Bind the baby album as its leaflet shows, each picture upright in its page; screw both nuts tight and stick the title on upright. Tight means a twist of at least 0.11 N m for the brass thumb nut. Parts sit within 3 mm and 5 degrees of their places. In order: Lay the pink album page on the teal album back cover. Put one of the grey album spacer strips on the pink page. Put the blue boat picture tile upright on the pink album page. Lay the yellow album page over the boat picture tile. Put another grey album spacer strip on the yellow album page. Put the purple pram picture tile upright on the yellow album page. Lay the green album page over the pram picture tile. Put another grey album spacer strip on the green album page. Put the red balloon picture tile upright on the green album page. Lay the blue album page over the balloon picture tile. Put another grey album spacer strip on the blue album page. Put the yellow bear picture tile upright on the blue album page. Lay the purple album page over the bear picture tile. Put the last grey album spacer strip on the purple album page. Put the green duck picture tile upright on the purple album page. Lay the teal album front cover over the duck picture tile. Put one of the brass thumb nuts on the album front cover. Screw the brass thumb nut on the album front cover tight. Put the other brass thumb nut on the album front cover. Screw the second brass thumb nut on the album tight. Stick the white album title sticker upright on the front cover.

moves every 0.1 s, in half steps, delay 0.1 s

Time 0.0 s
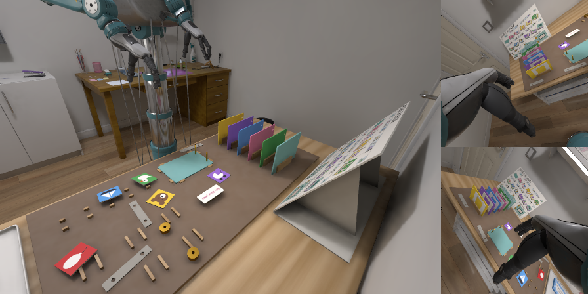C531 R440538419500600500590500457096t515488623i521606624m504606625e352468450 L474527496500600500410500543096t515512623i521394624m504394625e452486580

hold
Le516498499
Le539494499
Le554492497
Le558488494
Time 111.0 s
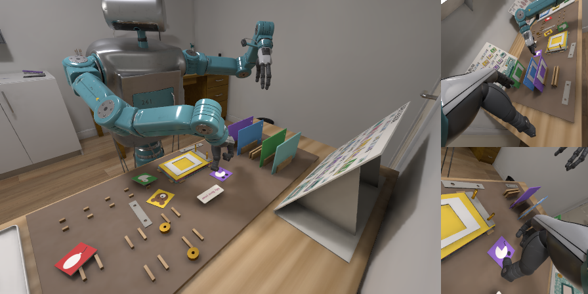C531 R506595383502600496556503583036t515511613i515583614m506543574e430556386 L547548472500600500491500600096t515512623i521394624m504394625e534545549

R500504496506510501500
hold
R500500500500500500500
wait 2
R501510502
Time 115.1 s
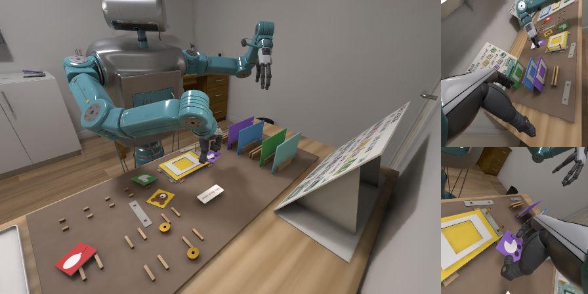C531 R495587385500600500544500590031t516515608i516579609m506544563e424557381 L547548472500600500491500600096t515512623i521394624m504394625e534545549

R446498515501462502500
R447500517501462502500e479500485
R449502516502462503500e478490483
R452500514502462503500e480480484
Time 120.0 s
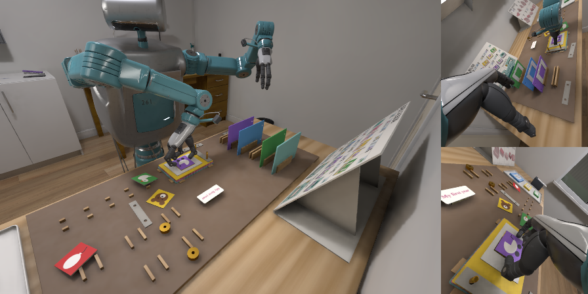C531 R473599392507599493429500430032t515515608i516579609m506545563e430522385 L547548472500600500491500600096t515512623i521394624m504394625e534545549

R502500499
hold
hold
hold
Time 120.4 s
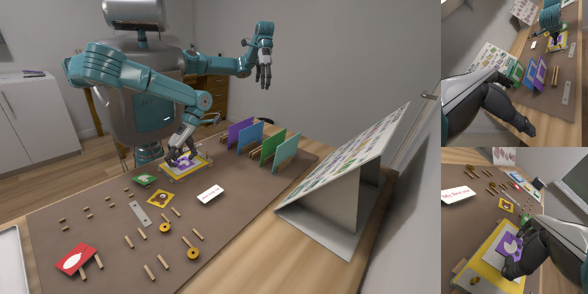C531 R473599391507599492429500429032t515515608i516579609m506545563e430522385 L547548472500600500491500600096t515512623i521394624m504394625e534545549

Rt500504499i501495499
R502498499t500501500i500499500
R502496499t500499501i500501501
R500494500t500498503i500502503
R500490500
R500482500t500498502i500501502m500499505
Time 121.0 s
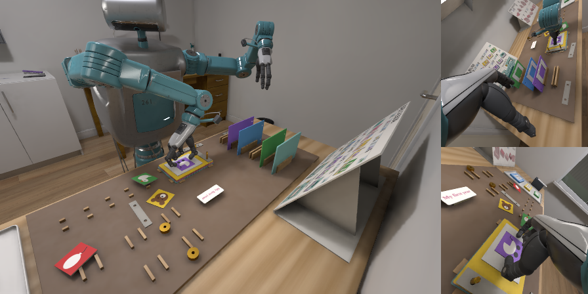C531 R473599391507599492429500429032t515515609i516579610m506545563e430522385 L547548472500600500491500600096t515512623i521394624m504394625e534545549

R500466500m500498507
R500454500m500498507
R500454500m500500506
R500464500m500500505
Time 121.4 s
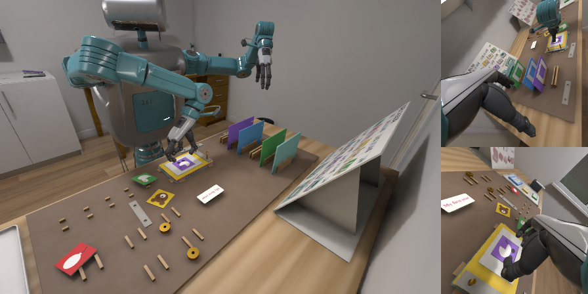C531 R473592391507599492429500429035t515512611i516581612m506543569e428518385 L547548472500600500491500600096t515512623i521394624m504394625e534545549

R500480500
hold
hold
hold
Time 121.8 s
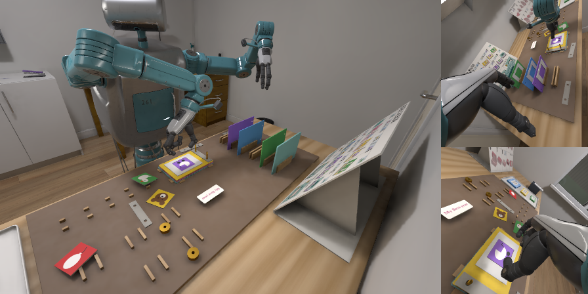C531 R473587391507599492429500429035t515512611i516581612m506543574e427515385 L547548472500600500491500600096t515512623i521394624m504394625e534545549

R500500500t500499501i500502502m500500501
Rt501495506i500507507m499501511
Rt503487511i502516512m498511532
Rt498481511i504520510m498540547
Rt500481506i505515505m499560539
Rm499553520
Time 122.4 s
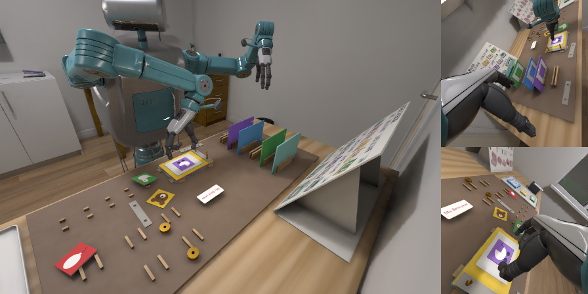C531 R473587391507599492429500429060t517500622i517598624m505553605e427515385 L547548472500600500491500600096t515512623i521394624m504394625e534545549

Rt500495499i502502499m500525503
Rt500498500m500511500
Rm500504500
Rt500505501i501500500m500498500
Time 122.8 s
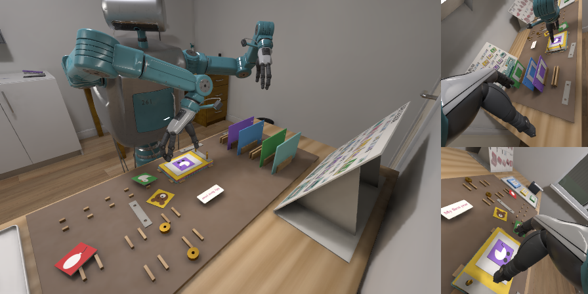C531 R473587391507599492429500429096t515489623i521603625m504602625e427515385 L547548472500600500491500600096t515512623i521394624m504394625e534545549

R500492500t500513501i501495500m500490499
R500484500t500516501i500491500m500489500
R500486500t500513500i500493499m500488500
R500494500t499512500m500488500
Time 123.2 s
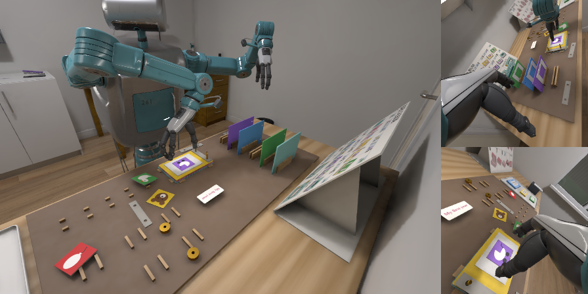C531 R473585391507599492429500429082t516499624i521596627m504597625e427515385 L547548472500600500491500600096t515512623i521394624m504394625e534545549

Rt499514500i500495499m500488500
Rt500514500i500489500m500488500
Rt500512500i500488500m500488500
Rt500510500i500489500m500488500
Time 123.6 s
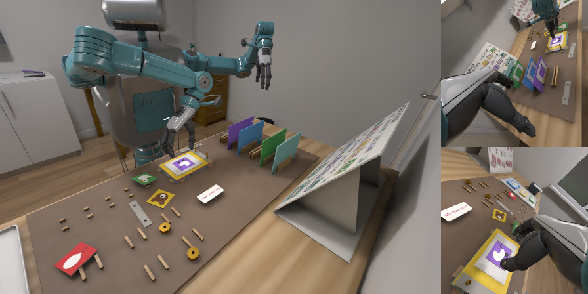C531 R473584391507599493429500429055t515515624i521587626m504583625e427514386 L547548472500600500491500600096t515512623i521394624m504394625e534545549

R513502499506498494500t500509500i500489500m500488500
R544502498518490477500i500488500m500495500
R580496492533478455500t500502500i500492500m500495500e466520465
R608474477538468436500t500502500i500494500e447536449
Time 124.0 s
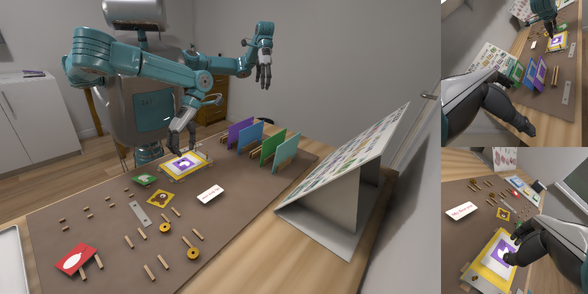C531 R478585391514599499432509428030t515526624i521573626m504569625e426515384 L547548472500600500491500600096t515512623i521394624m504394625e534545549

R617446453530466424500t500502499i500498499e434542444
R602424434518470423500t501509498i500494499m500496499e433542450
R573420428506478435500t500501500i500498500m500499500e441532462
R540440444500486455500t500504499i500496499m500498499e456520475
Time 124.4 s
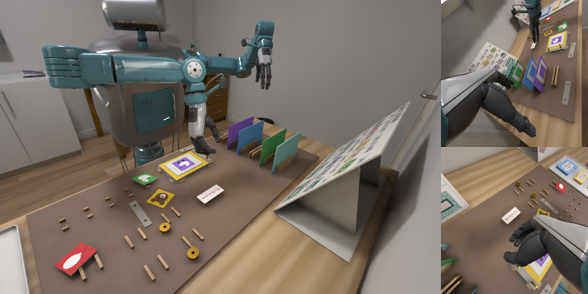C531 R502574384556578528465552422023t515529624i521567625m504566625e414523374 L547548472500600500491500600096t515512623i521394624m504394625e534546549

R515468472498494478500t500496501i500501500m500501500e475512487
Rt500497501
R502500499
hold
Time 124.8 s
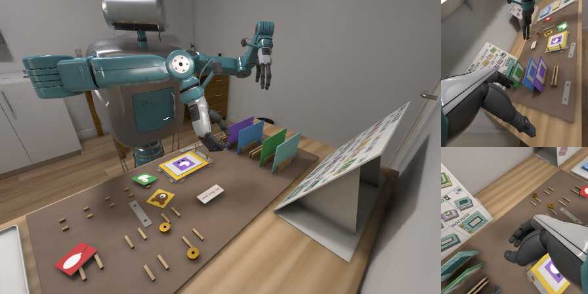C531 R508566377568566532481557420021t515529624i521565625m504566625e408526370 L547548472500600500491500600096t515512623i521394624m504394625e534546549

hold
R504500502501498497500
R515504509501488494500
R528510518503476489500
